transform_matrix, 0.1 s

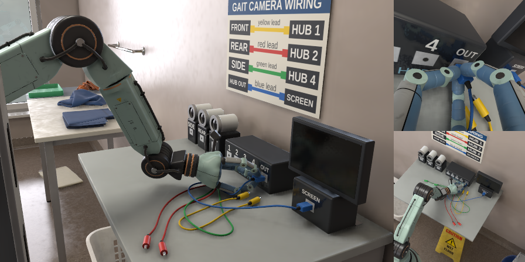R 706 -98 43, 86 -48 -18, -48 -87 4, 5, tips 0 -7 143, 10 4 145, -12 5 145. Base. Camera 166 -791 427, 45 84 -29, 88 -47 0
matrix: 0.171 -0.484 0.858 0.706 -0.054 -0.874 -0.483 -0.098 0.984 0.036 -0.176 0.043; gripper: 0.005; thumb: 0.000 -0.007 0.143; index: 0.010 0.004 0.145; middle: -0.012 0.005 0.145
base: 0.000 0.000 0.000

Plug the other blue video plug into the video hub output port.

matrix: 0.175 -0.482 0.858 0.712 -0.056 -0.875 -0.480 -0.100 0.983 0.036 -0.180 0.041; gripper: 0.013; thumb: 0.000 0.008 0.134; index: -0.016 -0.010 0.125; middle: 0.015 -0.009 0.125
